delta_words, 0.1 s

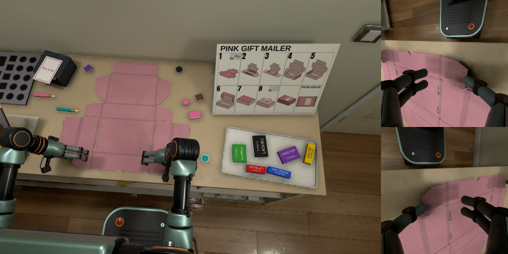R -126 956 212, -46 88 4, -88 -47 7, 62, tips 0 -42 137, 12 37 138, -12 37 138. L -418 961 232, 46 88 -3, -88 47 7, 64, tips 0 43 138, 12 -38 138, -12 -38 138. Base. Camera 1004, 0 94 34, 100 0 0

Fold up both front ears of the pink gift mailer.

R left 16 up 19 away 1 tipleft 1 close 12t500504500i500500500m500500500 L right 15 up 20 tipright 1 close 3t500496500i500500499m500500500 B500500500
